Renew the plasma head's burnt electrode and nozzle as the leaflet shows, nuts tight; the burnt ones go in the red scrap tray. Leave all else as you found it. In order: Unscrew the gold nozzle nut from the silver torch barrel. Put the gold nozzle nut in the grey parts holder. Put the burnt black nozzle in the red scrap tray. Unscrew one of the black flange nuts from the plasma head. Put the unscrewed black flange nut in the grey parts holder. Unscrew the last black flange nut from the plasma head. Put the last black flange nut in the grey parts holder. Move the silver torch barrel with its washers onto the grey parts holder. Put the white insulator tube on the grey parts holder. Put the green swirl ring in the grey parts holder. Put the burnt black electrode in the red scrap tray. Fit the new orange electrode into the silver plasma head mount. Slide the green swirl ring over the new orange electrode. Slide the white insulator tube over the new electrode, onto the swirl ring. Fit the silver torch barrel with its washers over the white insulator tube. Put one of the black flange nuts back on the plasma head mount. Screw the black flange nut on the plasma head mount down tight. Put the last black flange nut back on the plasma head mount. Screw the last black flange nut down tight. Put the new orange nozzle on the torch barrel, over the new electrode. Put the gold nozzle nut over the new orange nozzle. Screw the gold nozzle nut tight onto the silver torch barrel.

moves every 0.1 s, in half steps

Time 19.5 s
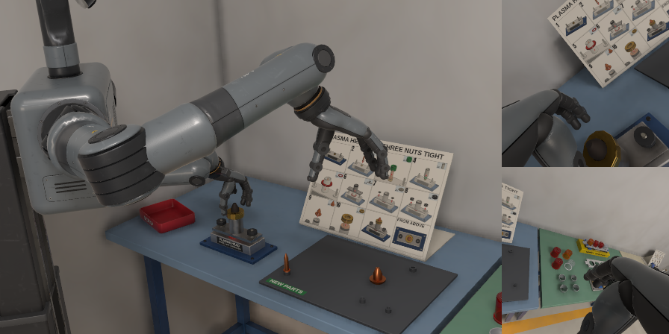C521 R536607509501600500599499516096t517487622i529606623m506607625r482607621e453573439 L479689658501600500434500425069t512499623i527414625m506414625r487460567e372648636

L545500477t507497501
L547500498t506494501
L542500517t504492501
R501500504 L528500532t501492500
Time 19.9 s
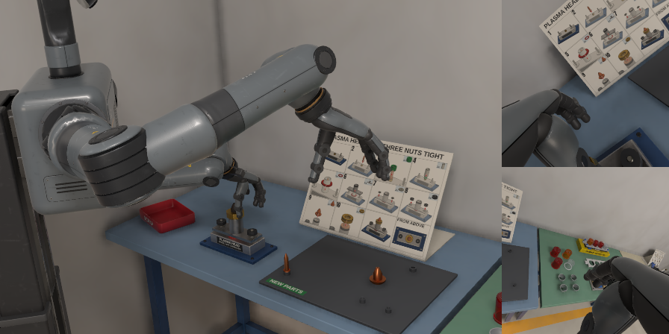C521 R536607509501600501599499516096t517487622i529606623m506607625r482607621e453573439 L489689657501600500434500424067t520497624i527414625m506414625r487460567e382651637

L513500540t499493500
R498498502 L497500544t497495500
L480500544500502500500t495497500e479484522
R498498502 L466502532500516500500t493500500
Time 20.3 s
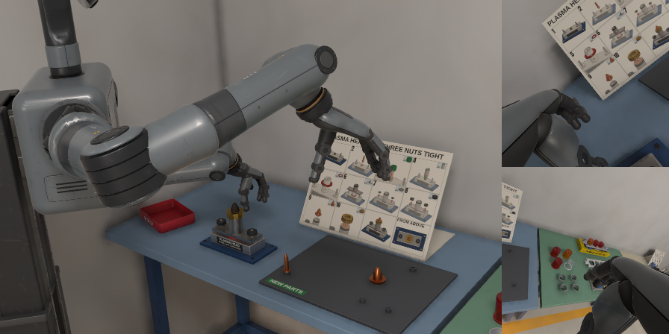C521 R536607509501600501599499516096t517487622i529606623m506607625r482607621e453573439 L490689666501600499434500424057t522487624i527414625m506414625r487460567e383650641

L458502513500530500500t493503500
L457502491500536500500t494506500
L462500469500538500500t496510500
R499500496 L474500452500538500500t499512500
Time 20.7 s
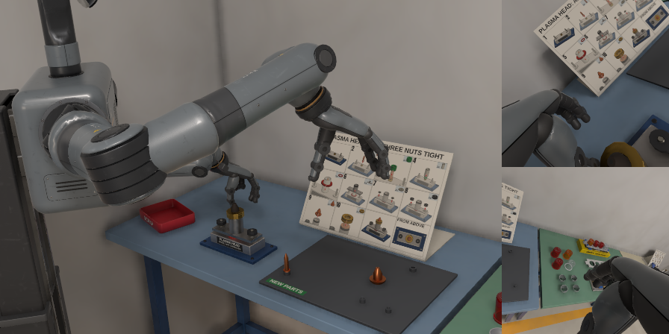C521 R536607510501600500599499516096t517487622i529606623m506607625r482607621e454573439 L481689666501600500418500442056t513486623i527414625m506414625r487460567e371643645

L487500442498538500500t502511499
R500500496 L508500436498538500500t504508499
L517500444500538500500t506503500
R502502498 L497506473498536500500t506499501
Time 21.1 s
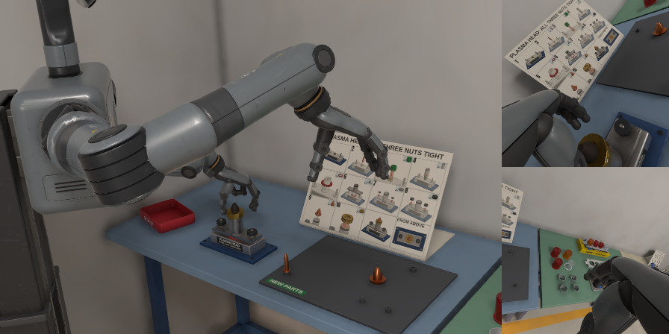C521 R536607510501600500599499516096t517487622i529606623m506607625r482607621e453573439 L481689654500600500405500468069t513499623i527414625m506414625r487460567e368639650

L472510500498534500500t505496501
R500500502 L471506506498522500500t502495501
R498498504 L485500504t500495500
hold
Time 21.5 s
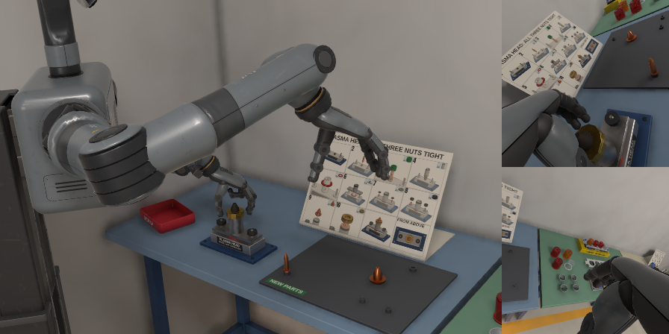C521 R536607510501600500599499516096t517487622i529606623m506607625r482607621e453573439 L477690655500600499401500484064t518495624i527414625m506414625r487460567e364632655

Lt499498500
L508500497500496500500
L541496479502484500500
L573492467502470500500
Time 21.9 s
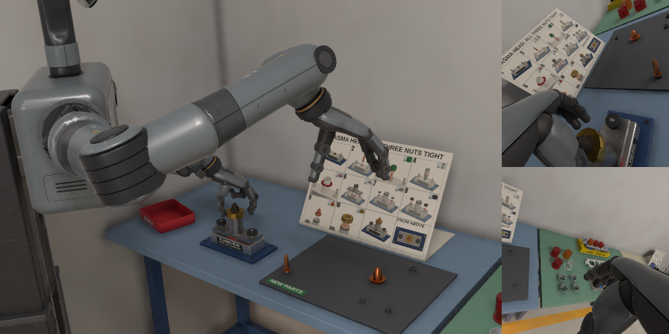C521 R536607510501600500599499516096t517487622i529606623m506607625r482607621e453573439 L481690653500600500402500479064t517494623i527414625m506414625r487460567e367636653

L572492491502464500500
L555494527502462500500t500493501
L530498550500464500500t498494500
L509500558500464500500e521512491
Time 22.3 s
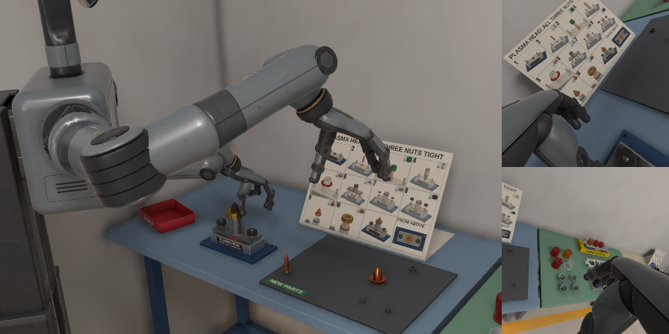C521 R537608509501600501599499516096t517487622i529606623m506607625r482607621e453573439 L493689656500600500412500453061t520491624i527414625m506414625r487460567e380646646

L487500557500464500500
L469500553502464500500t496502500
L457500541502464500500t497505500
L449500524500466500500t497507500
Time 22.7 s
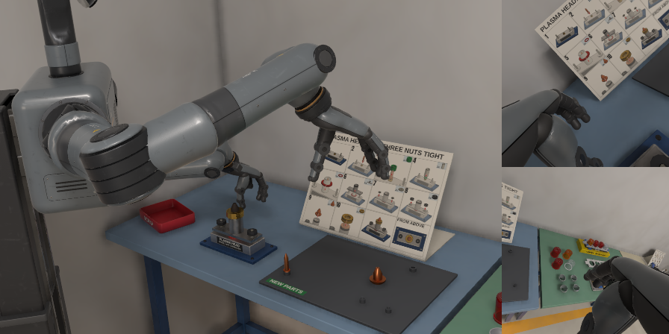C521 R536607510501600500599499516096t517487622i529606623m506607625r482607621e453573439 L488689667500600500428500430055t516485624i527414625m506414625r487460567e380648643

L449500502500480500500t499509500
L456500482t500511500
L468500466t502511500
L484500454500500500500t503508500
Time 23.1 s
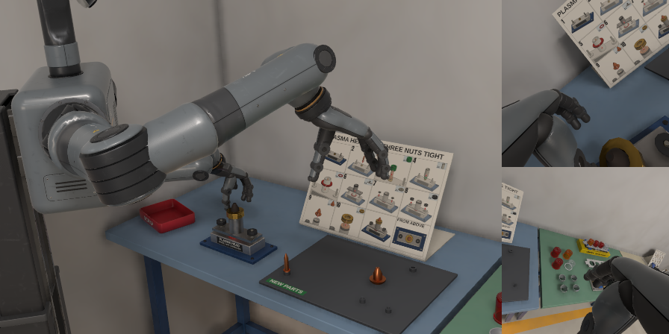C521 R536607510501600500599499516096t517487622i529606623m506607625r482607621e453573439 L478689666500600500435500424064t512494623i527414625m506414625r487460567e372647638

R502500496 L504500450t505504500
R502502496 L516502454t505500500e513510492
L507506463t505497500e503504494
L489510472t503495500
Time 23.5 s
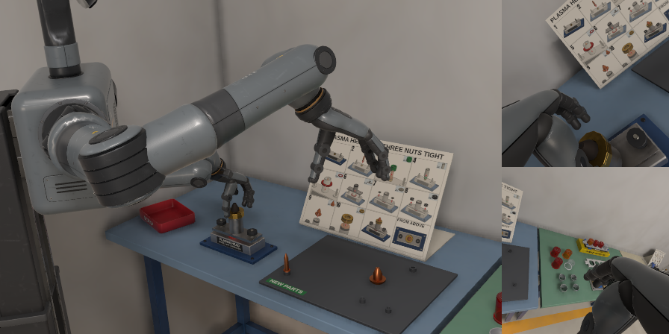C521 R536607509501600501599499516096t517487622i529606623m506607625r482607621e453573439 L479689656500600501435500424068t518498623i527414625m506414625r487460567e372649635

R500498504 L486506486t500495500
hold
hold
hold
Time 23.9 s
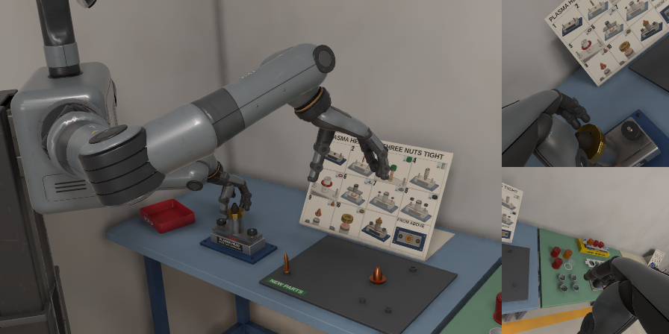C521 R536607510501600500599499516096t517487622i529606623m506607625r482607621e453573439 L477690654500600500435500424064t518494623i527414625m506414625r487460567e371648634

Lt499496501i500501500m500503500
Lt499490501i499507500m500509500
L498500500t499487500i499510499m500512499
Li499511500m500513500
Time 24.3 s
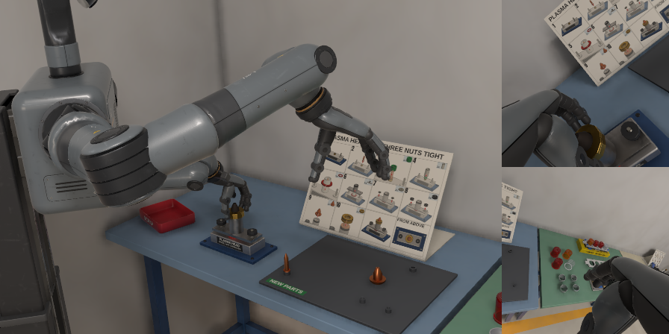C521 R536607510501600500599499516096t517487622i529606623m506607625r482607621e453573439 L478690654500600500435500424049t517486624i527420625m506421625r487460567e371648634

Lt500500499i500505500m500502500
Lt500498499i500501500m500502499
Lt501490499i500503499m500505498r500500498
Lt501481497i500507498m500509497r500500497
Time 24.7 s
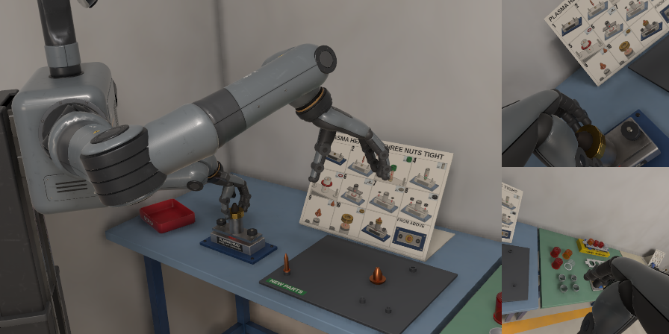C521 R536607510501600500599499516096t517487622i529606623m506607625r482607621e453573439 L478690654500600500435500424046t517485623i526423625m506423625r487460567e371648634

Lt502480497i499508499
L500500500t501479496i499509498m500511497r500500497
Li499510499r500500497
Lr500500497
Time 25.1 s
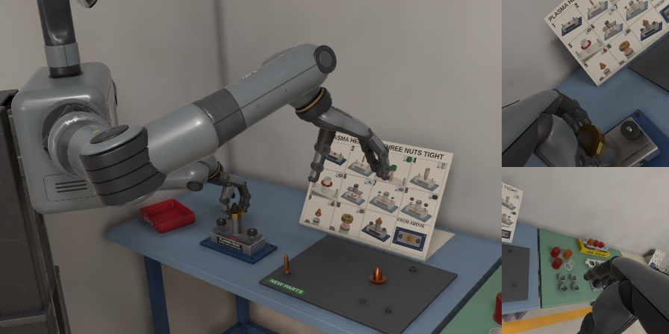C521 R536607510501600500599499516096t517487622i529606623m506607625r482607621e453573439 L477690654500600500435500424044t516484623i526424624m506423624r487460562e371648634

Lr500500497
hold
L500496500r500499497
L500492500
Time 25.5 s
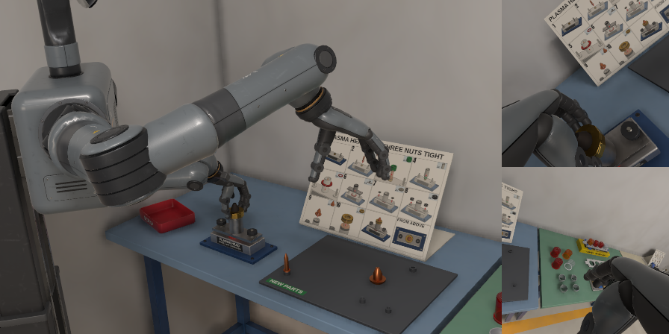C521 R536607510501600500599499516096t517487622i529606623m506607625r482607621e453573439 L478690654500600500435500424044t516484623i526424625m506423625r487459559e371648634

hold
Lt502480496r500499498
hold
hold
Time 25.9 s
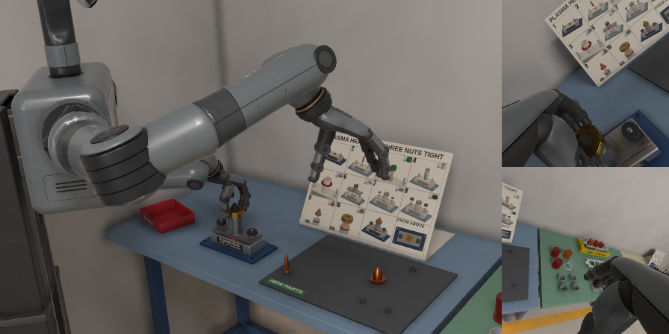C521 R536607510501600500599499516096t517487622i529606623m506607625r482607621e453573439 L478690654500600500435500424044t516484623i526424625m506423625r487458556e371648634

L500488500
L500478500
L500470500
L500464500
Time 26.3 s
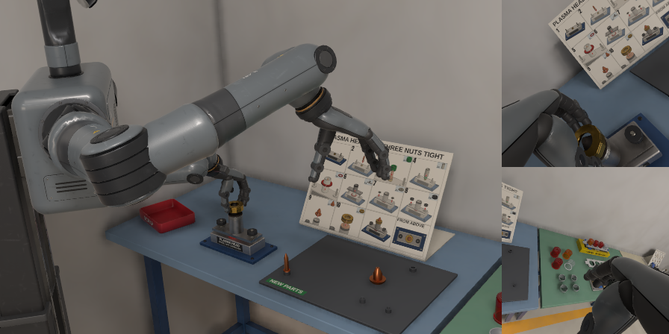C521 R536607510501600500599499516096t517487622i529606623m506607625r482607621e453573439 L478685654500600500435500424044t516484623i526424625m506423625r487458556e371648635

L500462500
L502466496
L519470478
L538474454
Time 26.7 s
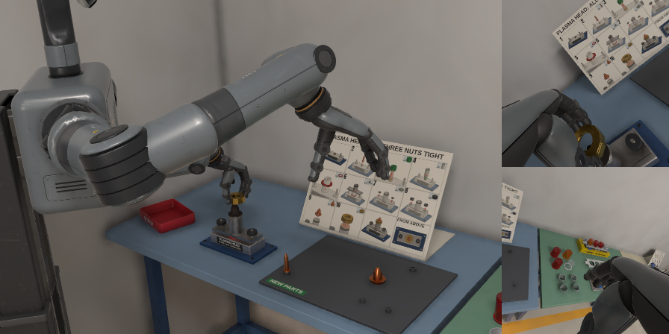C521 R536607510501600500599499516096t517487622i529606623m506607625r482607621e453573439 L480677651500600500435500424044t516484623i526424625m506423625r487458556e374649635

L559486435
L570498420e584524486
L573506414e587520481
L571510416e584516472
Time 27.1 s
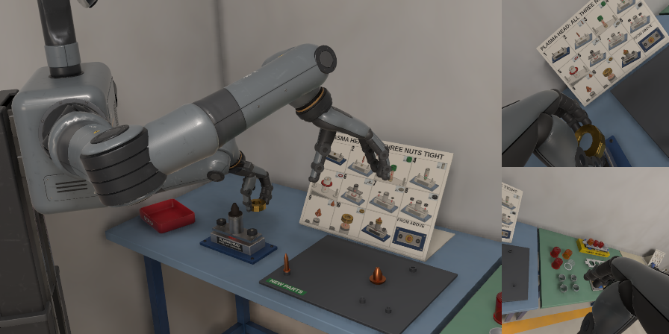C521 R536607510501600500599499516096t517487622i529606623m506607625r482607621e453573439 L496677634500600500435500424043t516484623i526424625m506423625r487458556e391654632

L571516418e581512468
L571520418t503480496r500499500e579508464
L571524416e579498478
L569530418e579490494
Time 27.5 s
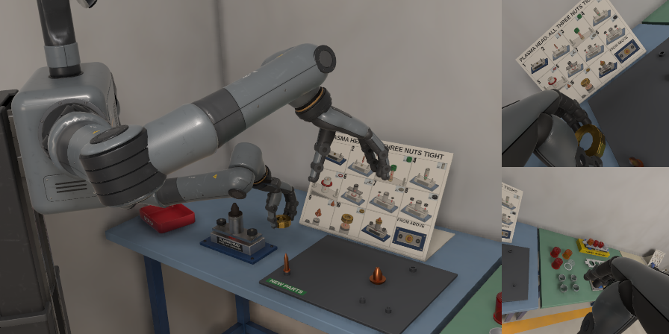C521 R536607509501600500599499516096t517487622i529606623m506607625r482607621e453573439 L511682615500600501435500424043t517483623i526424625m506423625r486457556e409656625

L566538422e582482504
L562548427e580478506
L552562440e568478505
L538576456e549482498
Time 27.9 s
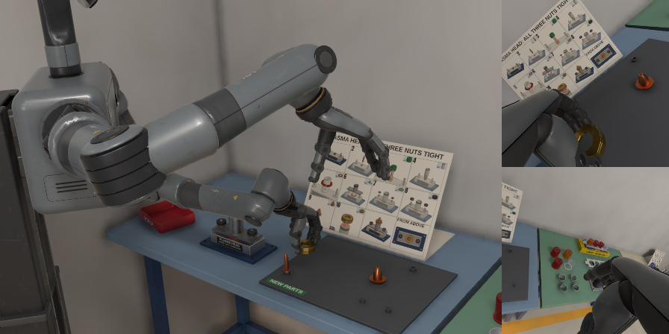C521 R536607510501600500599499516096t517487622i529606623m506607625r482607621e453573439 L524695601500600501435501424043t517483623i526424625m506423625r486457556e427651626

L519580478e523492493
L503578492e510496501
L498566500e509494511
L498550504e505496507
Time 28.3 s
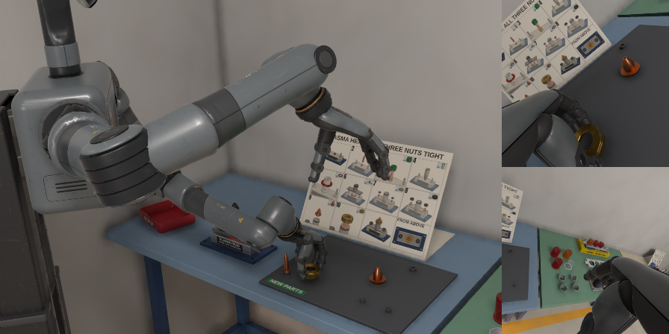C521 R536607510501600500599499516096t517487622i529606623m506607625r482607621e453573439 L526710599500600501435501424043t517483623i526424625m506423625r486457556e432649625

L498536504
L498524500
L498510498
L498506500
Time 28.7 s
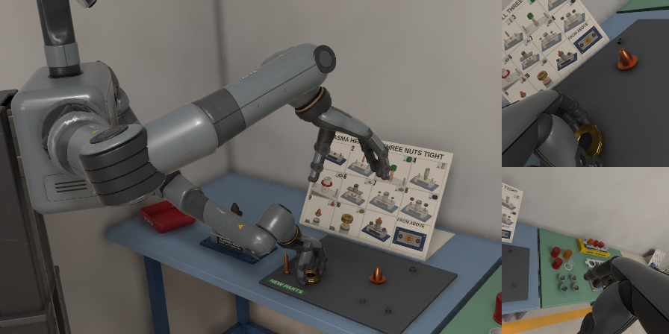C521 R536607510501600500599499516096t517487622i529606623m506607625r482607621e453573439 L526714599501600500435501424043t517483623i526424625m506423624r486457556e432649625

L498506500500500502500t501481497
hold
Lt501485498i500507499m500509498
L498504500t500495500i500502500m500503500
L498500500t501500500i500499500m500499500
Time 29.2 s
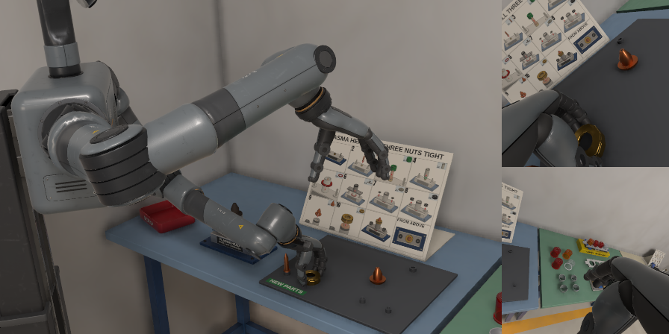C521 R536607510501600500599499516096t517487622i529606623m506607625r482607621e453573439 L526714599500600500435501424044t517484623i526424625m506423625r486457556e432649625

Lt500501500i500499500m500499500
Lt500501500i500498500m500498500
Lt500502500i500498500m500498500
Lt500505500i501494500m500494500r500501502
Lt500507500i501490500m500491500r500501505
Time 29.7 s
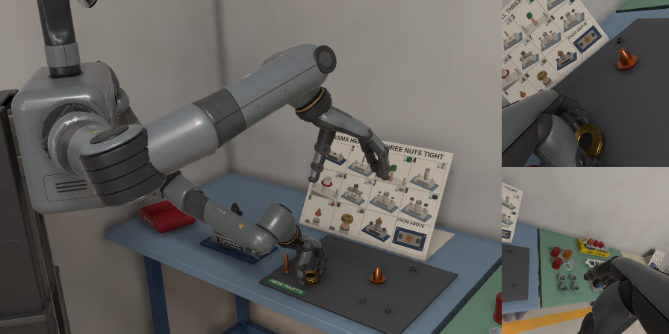C521 R536607509501600500599499516096t517487622i529606623m506607625r482607621e453573439 L526714599500600500435500424051t517487624i527420625m506420625r486457557e432650625

Lm500491500r500501505
Lt500503500i500497500m500493500r500501505
Lr500501505
Lr500501504
